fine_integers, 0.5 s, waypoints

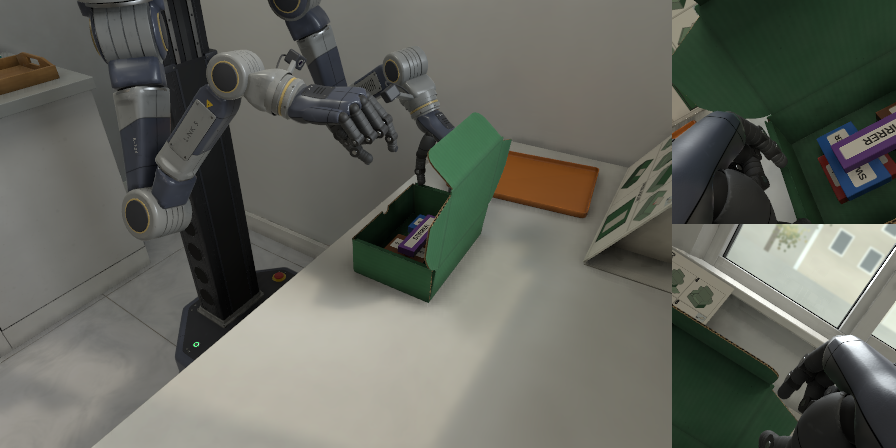R 512 -122 253, 53 23 -81, 82 11 57, 19, tips 15 24 125, 15 71 125, 6 43 75, -10 40 66, -21 39 59. L 512 101 88, 1 -21 -98, -100 -2 0, 32, tips 15 -14 124, 15 -79 125, 6 -43 74, -10 -40 66, -21 -39 60. Base. Camera 852 -662 565, -51 64 -57, 80 60 -4
51193,-12250,25341,17574,21178,7836,1852,1540,2358,12452,1536,7086,12543,622,4335,7459,-968,4042,6587,-2141,3889,5944,51226,10075,8830,21345,-20873,2277,3247,1501,-1391,12427,1518,-7950,12549,649,-4326,7402,-984,-4016,6625,-2149,-3870,5987,0,0,0

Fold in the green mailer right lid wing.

54245,-17208,24526,20309,23642,7880,1869,1555,2364,12453,1527,7062,12542,615,4341,7458,-968,4042,6599,-2148,3885,5878,51162,10048,8077,21327,-20882,2230,2988,1241,-1621,12519,1534,-7831,12553,648,-4299,7362,-990,-4020,6634,-2129,-3865,5984,3,0,-1
